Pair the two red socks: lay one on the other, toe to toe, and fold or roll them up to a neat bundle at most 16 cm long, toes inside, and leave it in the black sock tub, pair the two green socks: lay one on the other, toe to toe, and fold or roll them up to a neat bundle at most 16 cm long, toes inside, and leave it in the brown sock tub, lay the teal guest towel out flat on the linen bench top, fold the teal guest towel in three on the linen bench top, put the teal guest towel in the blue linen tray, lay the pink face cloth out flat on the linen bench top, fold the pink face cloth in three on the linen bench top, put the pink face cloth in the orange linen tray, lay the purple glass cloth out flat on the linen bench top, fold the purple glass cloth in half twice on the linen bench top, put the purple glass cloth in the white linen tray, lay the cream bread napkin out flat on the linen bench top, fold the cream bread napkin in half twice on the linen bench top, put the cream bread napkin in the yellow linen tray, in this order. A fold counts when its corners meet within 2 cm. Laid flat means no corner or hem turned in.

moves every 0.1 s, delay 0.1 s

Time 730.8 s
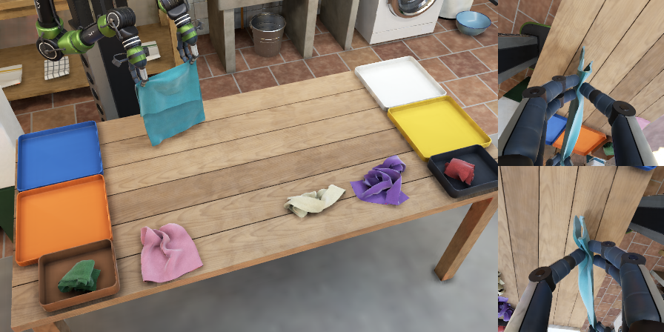C548 R395763591500600500442500581005t500498645i512517647m488523646e311745627 L436762625501600499569499428001t500506646i512489647m488487647e405744714

hold
hold
hold
hold
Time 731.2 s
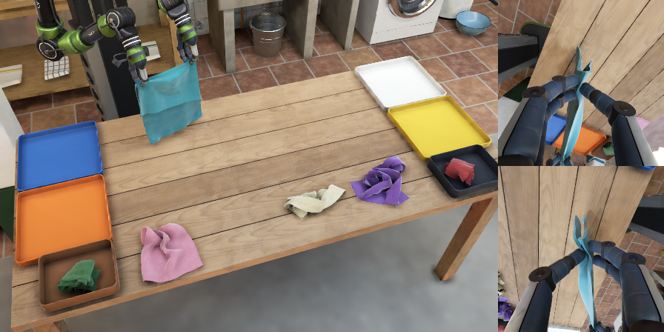C548 R395763591500600500442500581005t500498645i512517647m488523646e311745627 L436762625501600499569499428001t500506646i512489647m488487647e405744714

hold
hold
hold
hold
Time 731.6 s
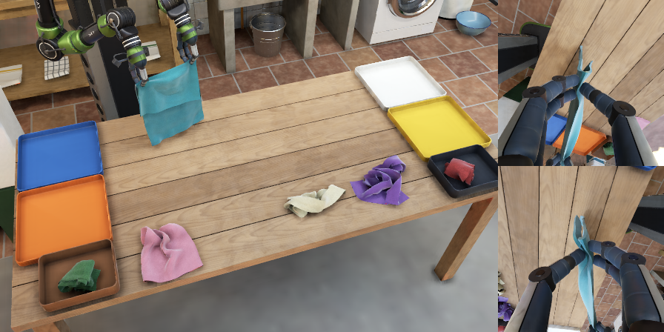C548 R395763591500600500442500581005t500498645i512517647m488523646e311745627 L436762625501600499569499428001t500506646i512489647m488487647e405744714

hold
hold
hold
hold
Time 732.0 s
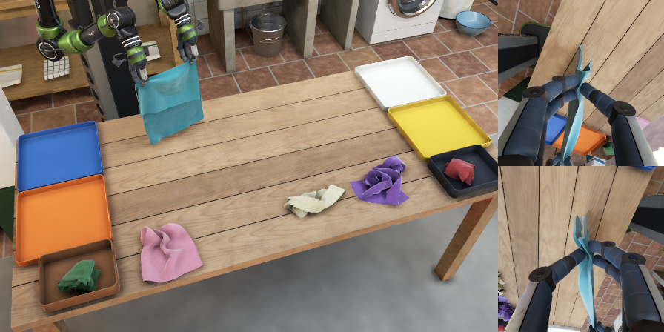C548 R395763591500600500442500581005t500498645i512517647m488523646e311745627 L436762625501600499569499428001t500506646i512489647m488487647e405744714

hold
hold
hold
hold
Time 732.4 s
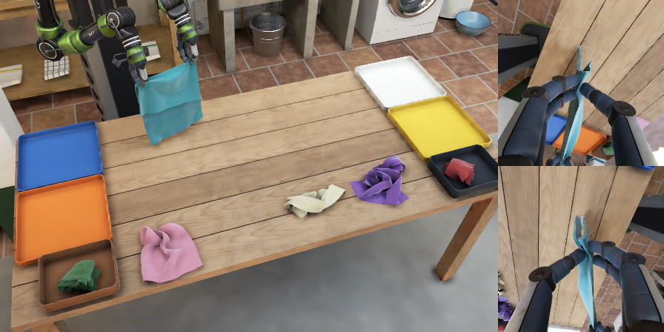C548 R395763591500600500442500581005t500498645i512517647m488523646e311745627 L436762625501600499569499428001t500506646i512489647m488487647e405744714

hold
hold
hold
hold
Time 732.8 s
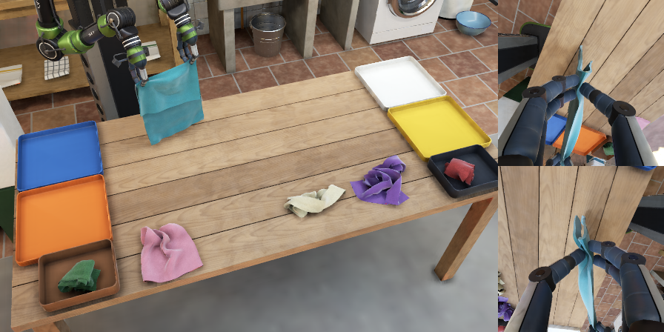C548 R395763591500600500442500581005t500498645i512517647m488523646e311745627 L436762625501600499569499428001t500506646i512489647m488487647e405744714

hold
hold
hold
hold
hold
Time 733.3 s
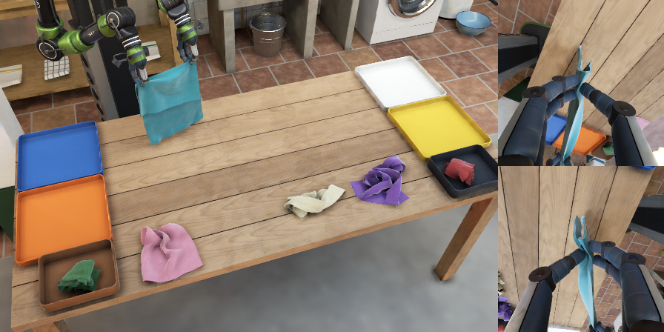C548 R395763591500600500442500581005t500498645i512517647m488523646e311745627 L436762625501600499569499428001t500506646i512489647m488487647e405744714

hold
R503504496 L504504496
R508510490 L508510490
R514517483 L515517483
R519522477 L520523477500500500500
R521526474 L522526474
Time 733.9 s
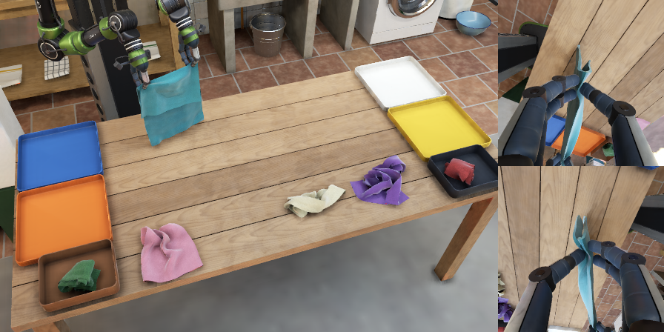C548 R397766589500600500442500581005t500498645i512517647m488523646e313746627 L438765622501600499569499428001t500506646i512489647m488487647e405744711

R522528472 L523528472
R522529472 L522529473
R521529473 L522529474
R521530474 L521529474
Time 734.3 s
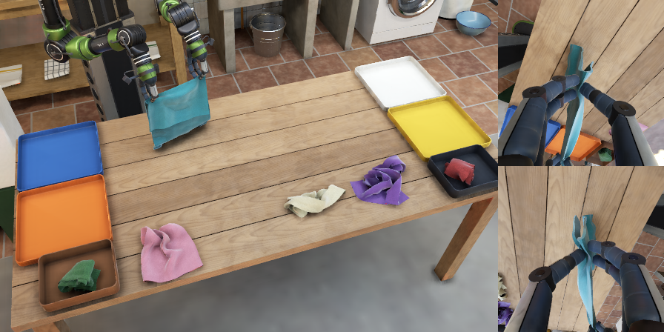C548 R405775580499600501442499581005t500498645i512517647m488523646e319746625 L446774613500600500569500428001t500506646i512489647m488487647e406746704

R521531474 L521530474
R521531473 L521530474
R521532473 L522531474
R521532474 L521531475
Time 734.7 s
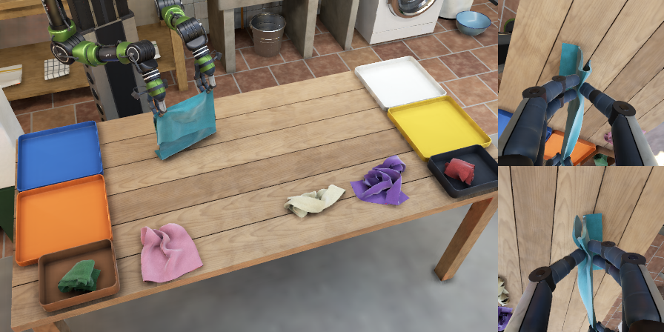C548 R412785571499600501442499581005t500498645i512517647m488523646e326746622 L453784605500600500569500428001t500506646i512489647m488487647e409746696

R520532475 L521532475
R519532475 L520532475
R519532475 L520532476
R518531477 L518530478
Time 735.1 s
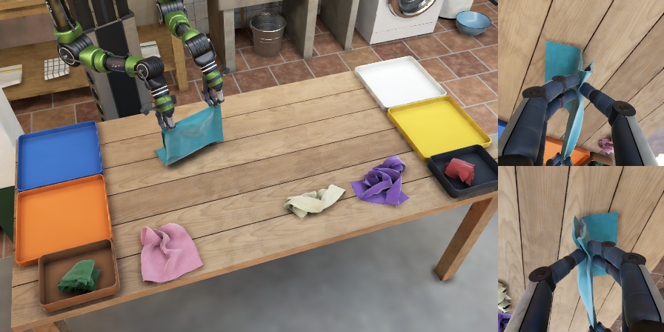C548 R419795563499600501442499581005t500498645i512517647m488523646e333746618 L460794596500600500569500428001t500506646i512489647m488487647e412746688

R516528479 L517527480
R513523483 L514523483
R510518488 L510517488
R506511493 L506511493
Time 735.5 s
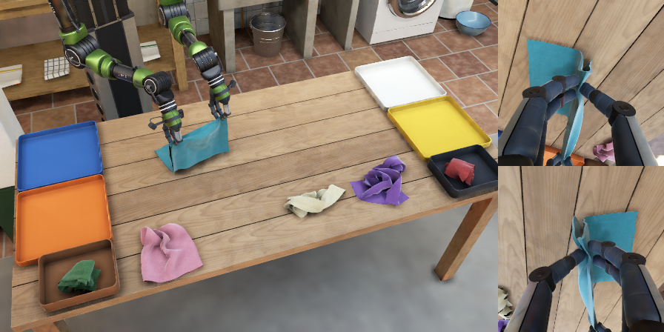C548 R425805555499600501442499581005t500498645i512517647m488523646e340744614 L466804589500600500569500428001t500506646i512489647m488487647e416745680

hold
hold
hold
hold
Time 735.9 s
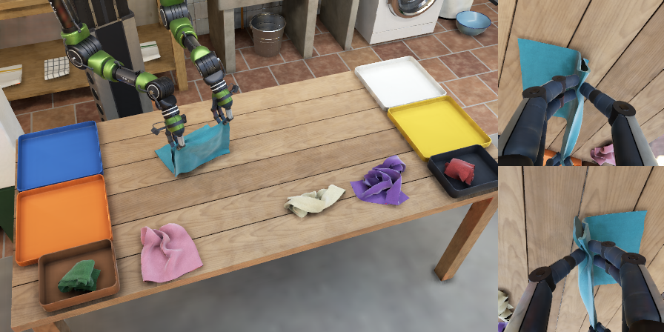C548 R426808554500600500442500581005t500498645i512517647m488523646e342744612 L467807587500600499569499428001t500506646i512489647m488487647e417745678

hold
hold
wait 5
Re500504500 L499498500e501504499
Re500507500 Le501507499
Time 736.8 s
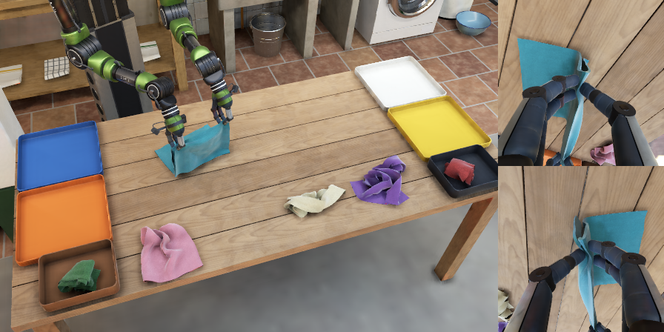C548 R426808553500600500442500581005t500498645i512517647m488523646e342744612 L467807587501600499569499428001t500506646i512489647m488487647e417745678

Re500510500 Le501510499
Re500512500 Le501512499
Re500514500 Le501514499
R499498501e500516500 Le501516499
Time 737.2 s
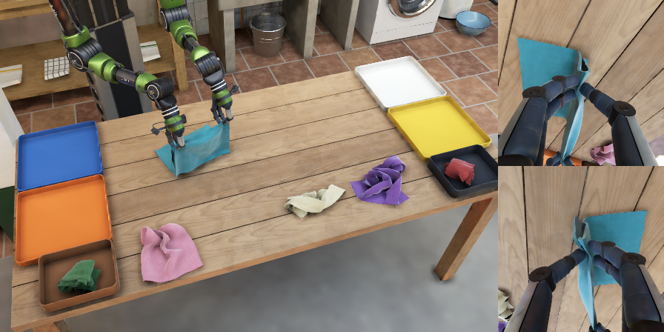C548 R426808553500600500442500581005t500498645i512517647m488523646e342747612 L467806587501600499569499428001t500506646i512489647m488487647e417748678

Re500517500 Le501517499
Re501519499 Le501519498
Re501521499 Le501521498
Re502523499 Le501523497
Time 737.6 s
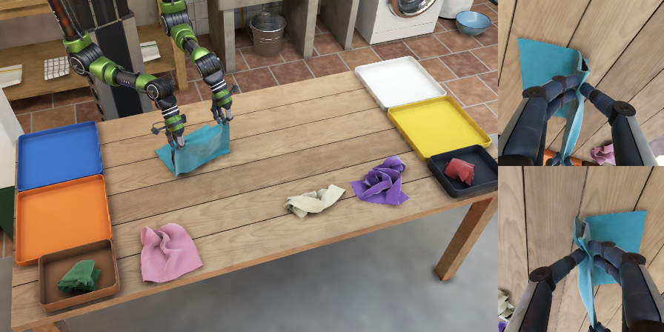C548 R426808554500600500442500581005t500498645i512517647m488523646e342752613 L467806587501600499569499428001t500506646i512489647m488487647e417753678

Re502524498 Le502524497
Re503525498 Le502525496
Re504526498 Le502526495
Re504527497 Le503527495
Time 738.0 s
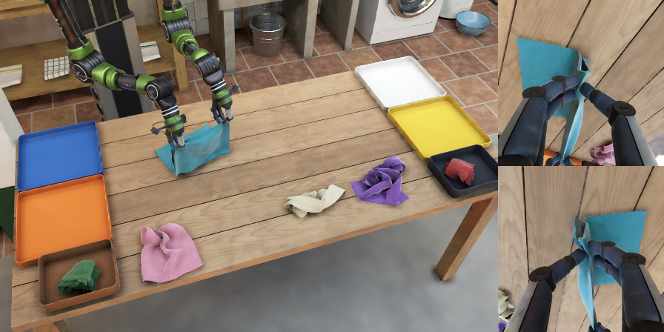C548 R426808554500600500442500581005t500498645i512517647m488523646e342760612 L467806587501600499569499428001t500506646i512489647m488487647e417761678

Re505527497 Le503527494
Re506527496 Le503527493
Re506527496 Le504527492
Re507527496 Le504527492
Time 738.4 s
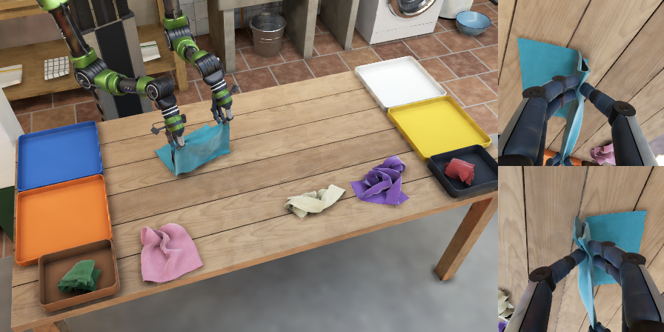C548 R426808554500600500442500581005t500498645i512517647m488523646e343768612 L467806587501600499569499428001t500506646i512489647m488487647e418770676

Re507526495 Le504527491
Re508526495 Le505526491
Re508525495 Le505526490
Re509525494 Le505525489
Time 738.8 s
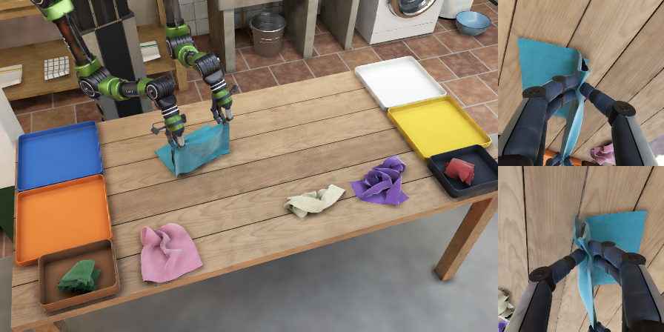C548 R426808554500600500442500581005t500498645i512517647m488523646e345777611 L467806587501600499569499428001t500506646i512489647m488487647e419778674

Re509525494 Le505525489
Re510525494 Le506525489
Re510525494 Le506525488
Re511524493 Le506525487
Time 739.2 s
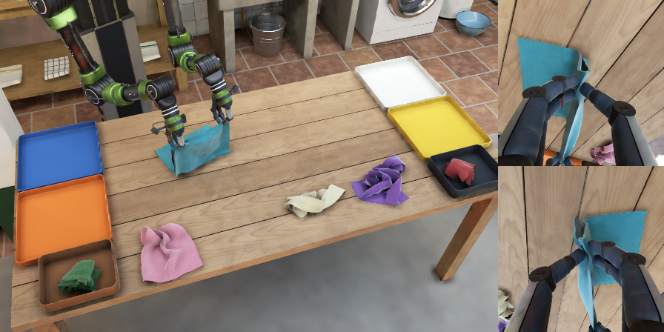C548 R426808554500600500442500581005t500498645i512517647m488523646e348785609 L467806587501600499569499428001t500506646i512489647m488487647e420787671

Re511524493 Le507524487
Re511523493 Le507524486
Re512523492 Le507523486
Re512522492 Le507523485
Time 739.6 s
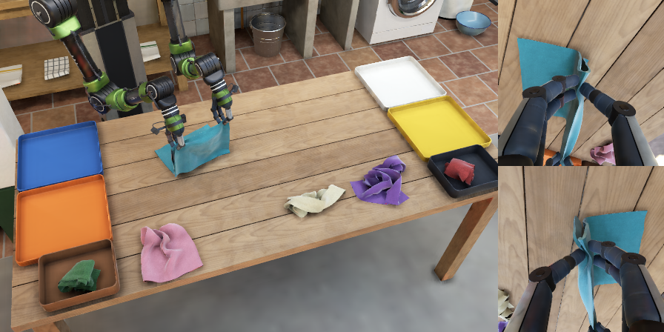C548 R426807554500600500442500581005t500498645i512517647m488523646e351793607 L467806587501600499569499428001t500506646i512489647m488487647e422794667

Re512522492 Le507522485
R500500500e511519493 Le507519486
Re510516494 L500500501e506516488
Re508513495 Le505513490
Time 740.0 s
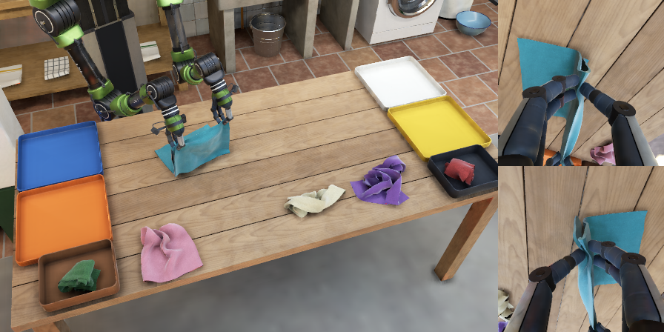C548 R426808553500600500442500581005t500498645i512517647m488523646e355800605 L467806587501600499569499428001t500506646i512489647m488487647e424802663

Re507511495 Le504511491
Re506510496 Le504510492
R499500501 L499500501
Re504506497 Le503506495
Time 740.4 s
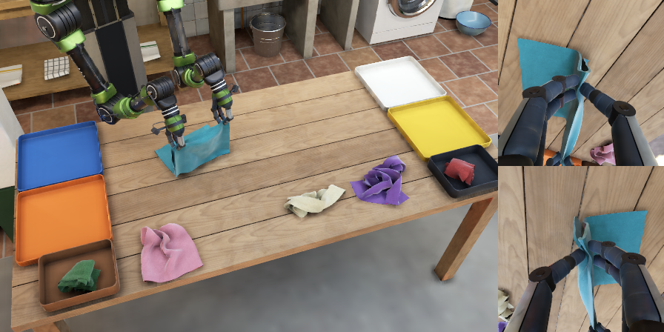C548 R426808553500600500442500581005t500498645i512517647m488523646e357804603 L467806587501600499569499428001t500506646i512489647m488487647e426806660

hold
hold
hold
hold
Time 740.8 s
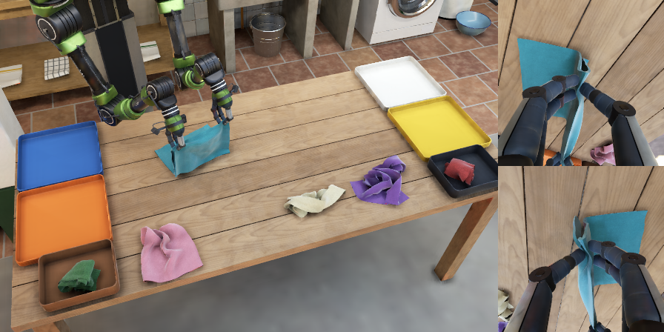C548 R427808554500600500442500581005t500498645i512517647m488523646e358805603 L467807587501600499569499428001t500506646i512489647m488487647e426807659

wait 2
L499497501
L499494501
L499491501
L499491501
L499493501
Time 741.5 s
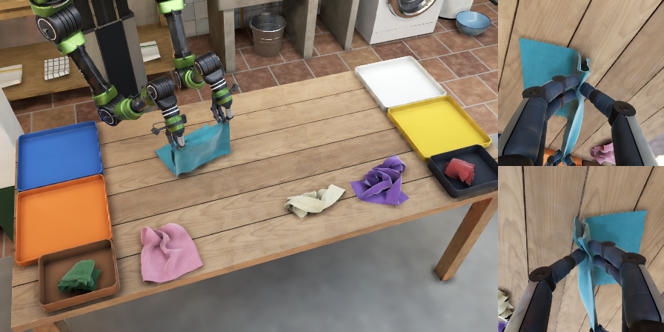C548 R427808554500600500442500581005t500498645i512517647m488523646e358805603 L467805587501600499569499428001t500506646i512489647m488487647e426807659

hold
hold
hold
hold
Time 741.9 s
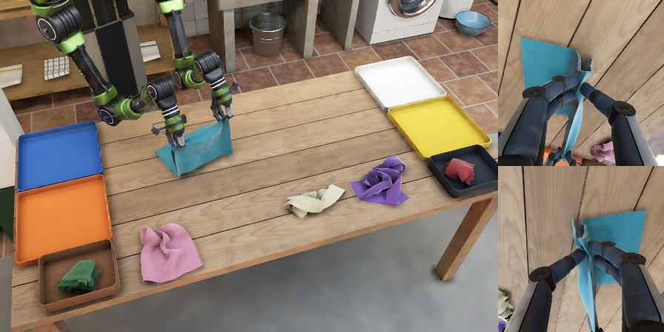C548 R427808553500600500442500581005t500498645i512517647m488523646e358805603 L467804587501600499569499428001t500506646i512489647m488487647e427806658

hold
L500499500
hold
B501500500
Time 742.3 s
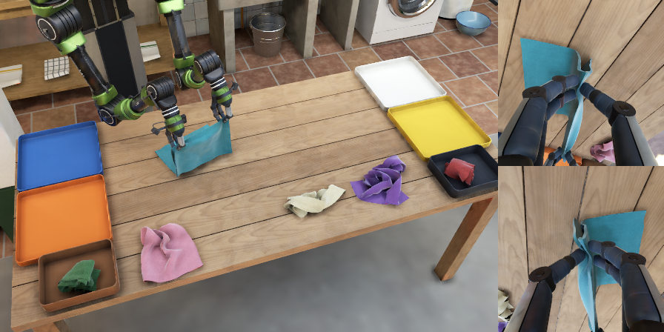C548 R427808554500600500442500581005t500498645i512517647m488523646e358805603 L467804587501600499569499428001t500506646i512489647m488487647e427806658

B509500500
B521501500
L501501499 B529501500
B528501500
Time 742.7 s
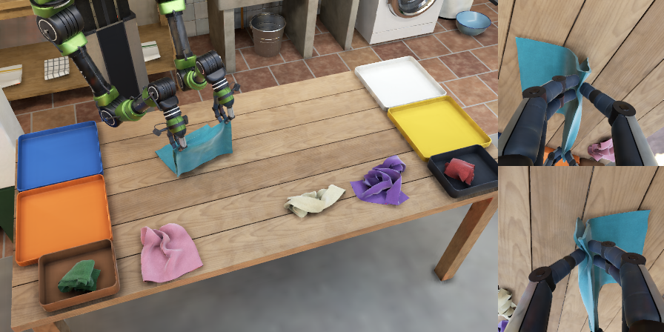C548 R430807550500600500442500581005t500498645i512517647m488523646e361805600 L470803583501600499569499428001t500506646i512489647m488487647e430806654

B518500500
hold
hold
R495495506499500499500
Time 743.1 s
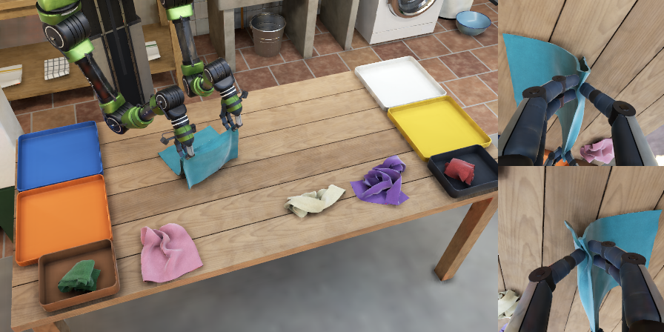C548 R435808543500600501442499581005t500498645i512517647m488523646e366805593 L476804577500600500569500428001t500506646i512489647m488487647e435806648

R499500500
hold
hold
hold
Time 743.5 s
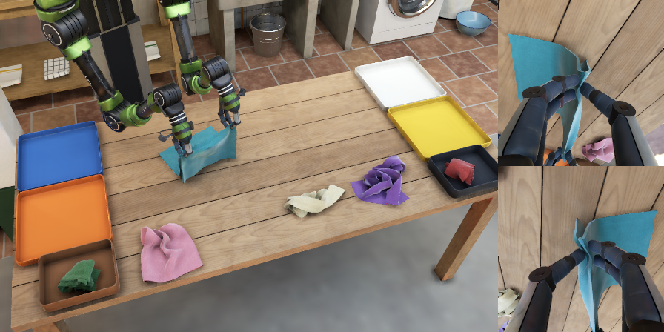C548 R434808544500600500442500581005t500498645i512517647m488523646e366805594 L475804578500600499569499428001t500506646i512489647m488487647e434806648

hold
hold
hold
hold
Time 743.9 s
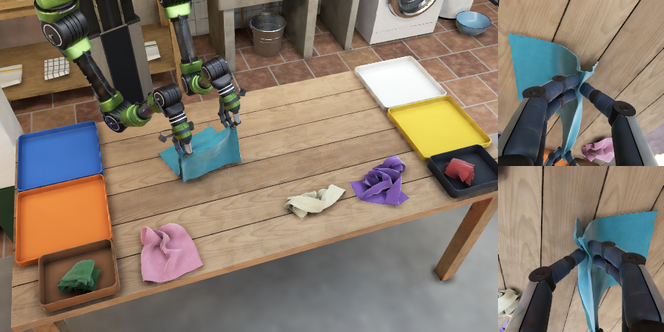C548 R434808544500600500442500581005t500498645i512517647m488523646e366806594 L475803578501600499569499428001t500506646i512489647m488487647e434806648

hold
hold
L499499501
hold
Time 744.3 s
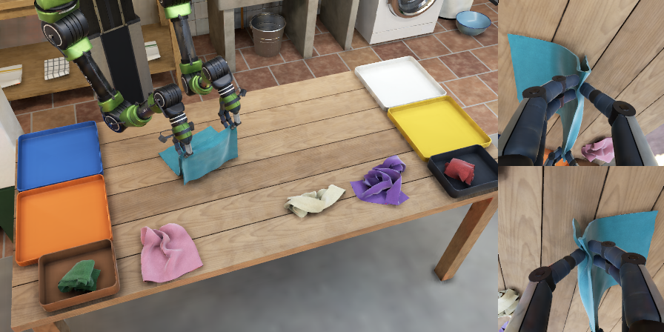C548 R434808544500600500442500581005t500498645i512517647m488523646e366805594 L475804578501600499569499428001t500506646i512489647m488487647e434806648

hold
hold
hold
hold
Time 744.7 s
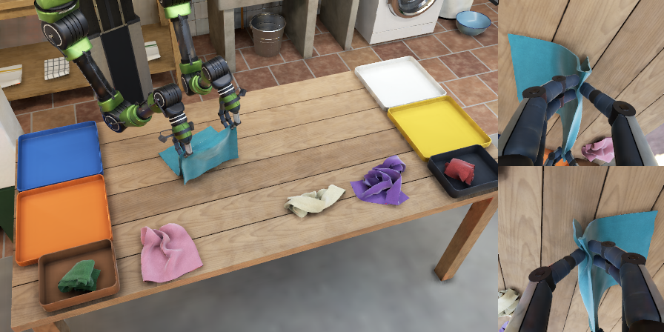C548 R434808544500600500442500581005t500498645i512517647m488523646e366805594 L475804578501600499569499428001t500506646i512489647m488487647e434806648

hold
hold
hold
hold
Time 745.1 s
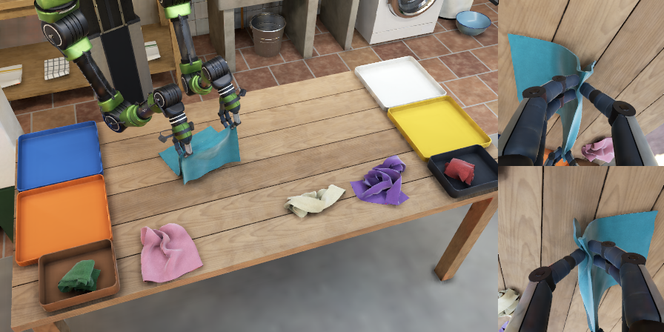C548 R434808544500600500442500581005t500498645i512517647m488523646e366805594 L475804578501600499569499428001t500506646i512489647m488487647e434806648

hold
hold
hold
hold
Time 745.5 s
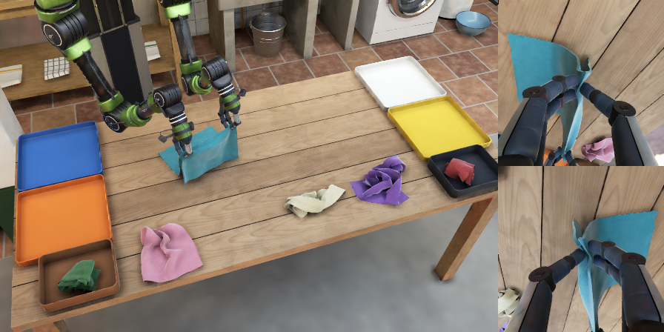C548 R434808544500600500442500581005t500498645i512517647m488523646e366805594 L475804578501600499569499428001t500506646i512489647m488487647e434806648

hold
hold
hold
hold
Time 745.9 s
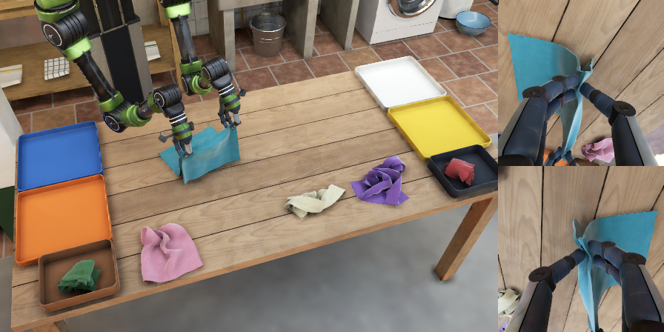C548 R434808544500600500442500581005t500498645i512517647m488523646e366805594 L475804578501600499569499428001t500506646i512489647m488487647e434806648

hold
hold
hold
hold
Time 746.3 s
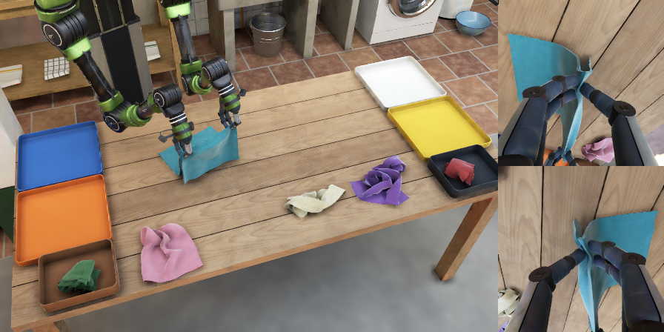C548 R434808544500600500442500581005t500498645i512517647m488523646e366805594 L475804578501600499569499428001t500506646i512489647m488487647e434806648

hold
hold
hold
hold
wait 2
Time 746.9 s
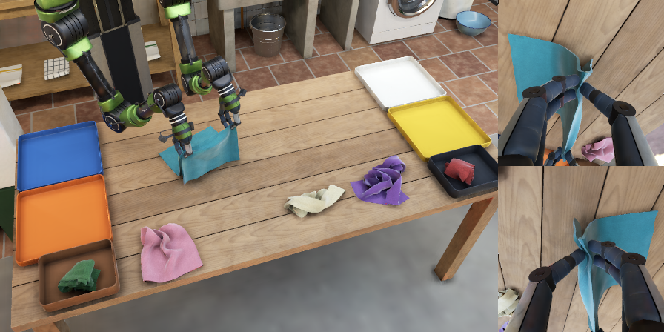C548 R434808544500600500442500581005t500498645i512517647m488523646e366805594 L475804578501600499569499428001t500506646i512489647m488487647e434806648

hold
hold
R500500500 L500500500
R502502498503500502500 L502504498503500502500
R505505494506501505500 L505509494506499505500
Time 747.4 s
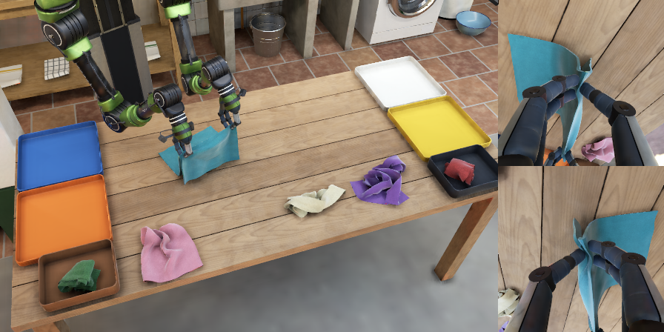C548 R434808544500600500442500581005t500498645i512517647m488523646e366805594 L475804578501600499569499428001t500506646i512489647m488487647e434806648

R508509489511501509500 L509516490511499509500
R511512485513502511500 L512521486513499511500
R513515483513502511500 L514524484513499510500
R513518483510501508500 L514524483510499508500
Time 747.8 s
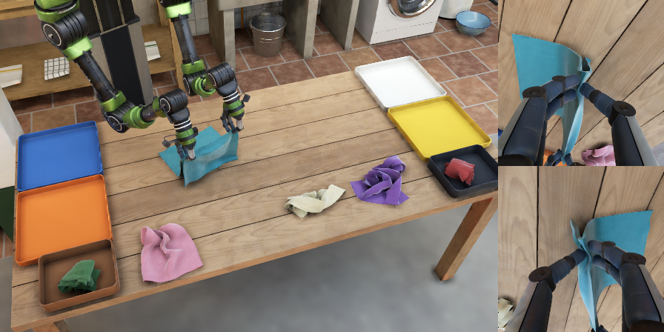C548 R436811541492599510443488581005t500498644i512517648m488523646e371802589 L477808575493599509569512429001t500506646i512489647m488487647e438804644

R513520483508500506500 L513523483508500506500
R512522483506500505500 L513523483506500505500
R513523483506500504500 L513523483505500505500
R513524482505500504500 L514523483505500504500
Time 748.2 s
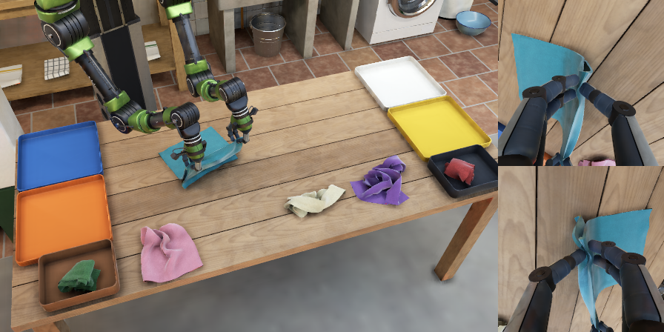C548 R441817536483597520445474580005t500498644i512517648m488523646e377797583 L482816570484597520568525431001t500506646i512489647m488487647e442799638

R514525482505500504500 L514522482504500504500
R514524482504500503500 L515522482504500503500
R515523482503500502500 L515522482503500502500
R515522482502500501500 L515522482502500502500
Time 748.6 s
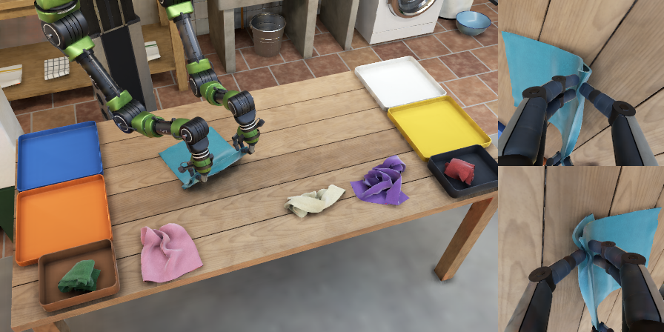C548 R446825530479594526447466578005t500498644i512517648m488523646e381792578 L486824564479595525567533433001t500506645i512489647m488487647e446795633

R515522481501500501500 L515522482502500501500
R515521480501500501500 L516520481501500501500
R516519479 L517519480
R517517478 L517517479
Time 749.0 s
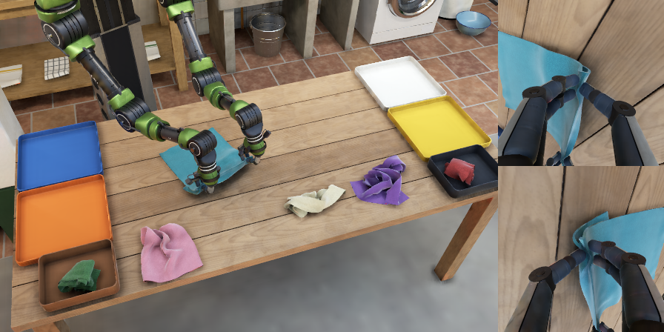C548 R451833524477593528448463577005t500498644i512518648m488523646e386785574 L492831558477593528566536434001t500506645i512489647m488487647e450790627

R516514479498500498500 L517514479498500499500
R515511481 L515511481498500498500
R512508484 L513507484497500498500
R509505488498500498500 L509504488498500498500
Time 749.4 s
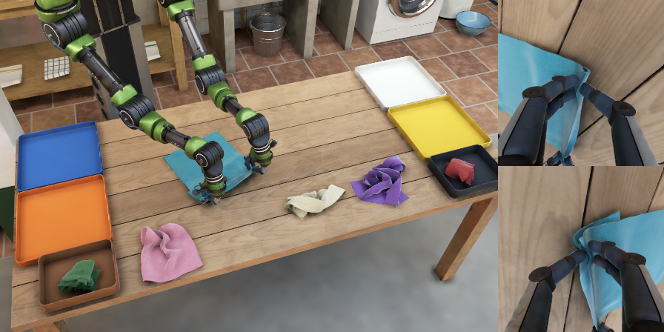C548 R456838517477593528448464577005t500498644i512518648m488523646e391776568 L497836551477593528566536434001t500506645i512489647m488487647e454783622

R505502493 L506502493
hold
R500499499
hold
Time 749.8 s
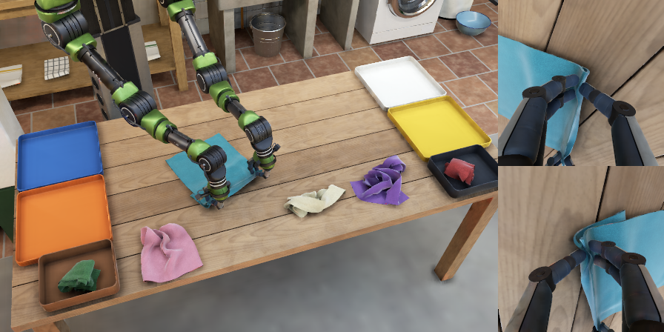C548 R459840514478594527447466578005t500498644i512518648m488523646e394771566 L500838548478594526566534433001t500506645i512489647m488487647e456779619

L499499501
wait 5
R498498502
hold
hold
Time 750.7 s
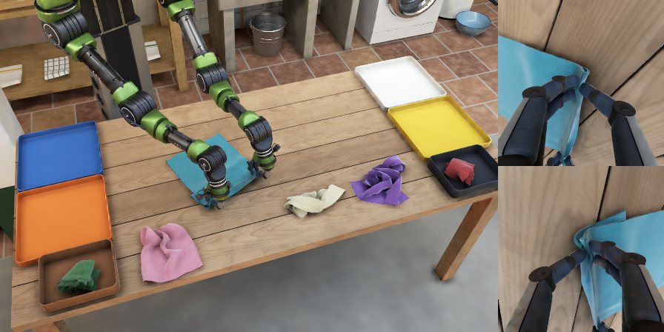C548 R459840513478594526447466578005t500498644i512518648m488523646e394771566 L500838547479594526566534433001t500506645i512489647m488487647e456779619

R498499501
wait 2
R499498500t500502499i500493497m500497499 L500499500499500499500t500495497i500505497m500505497
R500498499499500499500t500488502i500502499m500502500 L501498499t500508500i500494499m500495499
R502497498498500499500t500473502i500512499m500508500 L503498497498500499500t500523501i500482500m500484500
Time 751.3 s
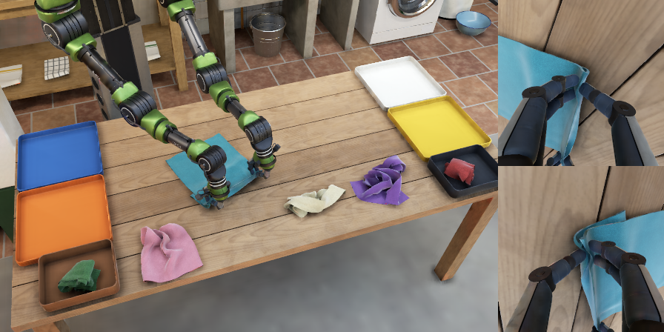C548 R459839513478594526447466578005t500498644i512517648m488523646e394771566 L500838547479594526567533433001t500506645i512489647m488486647e455779620

R502497497498500498500t500472501i500516499m500510500 L503497496498500499500t500527501i500479500m500481500
R503497497t500478500 L503498496498500498500t500521500i500483500
R502498498498500499500 L502498497
Ri500503500
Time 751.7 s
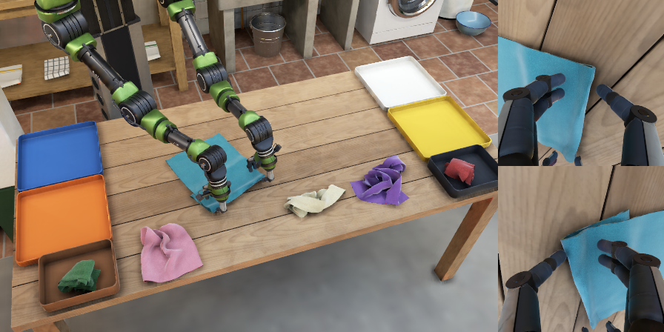C548 R460839512480595525446468578046t500469646i512531646m488532646e394771566 L502838546480595524567531433046t500532646i512469647m488469647e456779619

hold
hold
hold
R498491505498500498500 L499491504498500499500
R497484509496500496500 L499484509495500497500
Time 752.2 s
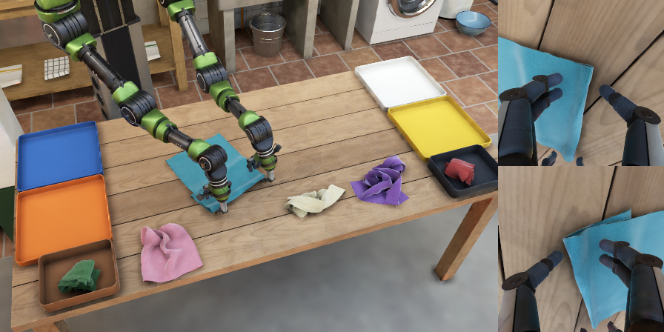C548 R461839512480595524446469579050t500466646i512533646m488533646e394771566 L502838545481595524567530432050t500534646i512467647m488467647e456778619

R495475516493500494500 L497475517492500494500
R492470523490500492500 L493472526490500492500
R486474531490500492500 L487475534490500491500
R479481537491500492500 L482482539491500492500
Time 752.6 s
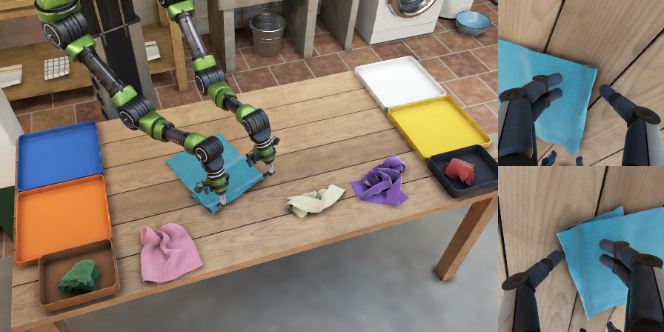C548 R460833515486597517445478580050t500466646i512533646m488533646e389782572 L501831549486598516569521431050t500534646i512467647m488467647e452787626

R474488540492499494500 L477489541492501494500
R472493540494499495500 L473493541494501495500
R470495539494499496500 L470495540495501496500
R469497538495500496500 L469497538495501496500
